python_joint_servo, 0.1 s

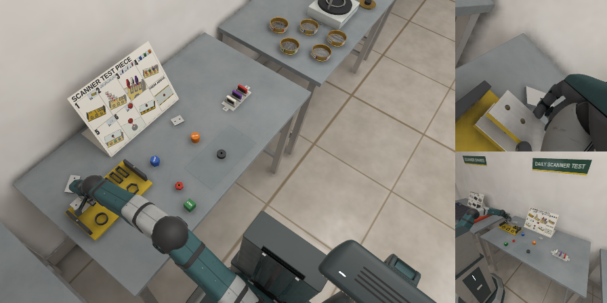R joints 89 46 70 28 0, 89 -716 50, 0 2 -100, 2 -100 -2, 22, tips 17 21 107, 17 72 107, 6 45 64. Torso joints 492. Base. Camera 250 5 1301, -45 -29 -85, -60 80 5
arm.servo_j([1.552, 0.808, 1.219, 0.485, 0.002])
arm.gripper.move(0.022)
arm.move_thumb(0.017, 0.021, 0.107)
arm.move_index(0.017, 0.072, 0.107)
arm.move_middle(0.006, 0.045, 0.064)
torso.move(0.492)
base.move(0.000, 0.000, 0.000)

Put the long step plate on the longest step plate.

arm.servo_j([1.551, 0.814, 1.212, 0.486, 0.003])
arm.gripper.move(0.007)
arm.move_thumb(0.016, 0.024, 0.106)
arm.move_index(0.018, 0.067, 0.106)
arm.move_middle(0.006, 0.045, 0.063)
